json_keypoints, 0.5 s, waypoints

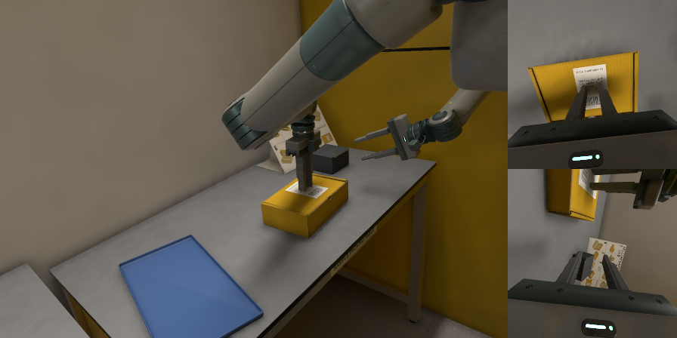R 517 -229 153, 91 18 -38, 37 8 93, 50. L 577 -13 90, 3 0 -100, 20 -98 0, 27. Base. Camera -135 725 584, 74 -56 -38, -64 -76 -12
{"right": {"points": [408.4, -251.2, 198.2, 504.3, -231.9, 120.3, 530.4, -226.4, 185.6]}, "left": {"points": [574.2, -13.5, 209.5, 581.9, -35.8, 89.6, 572.7, 9.9, 89.5]}, "base": [0.0, 0.0, 0.000]}

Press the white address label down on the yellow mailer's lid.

{"right": {"points": [409.5, -251.5, 197.5, 505.3, -232.2, 119.5, 531.4, -226.7, 184.8]}, "left": {"points": [561.5, -16.6, 213.9, 568.5, -38.8, 94.0, 559.4, 6.8, 94.0]}, "base": [-0.1, 0.0, 0.000]}
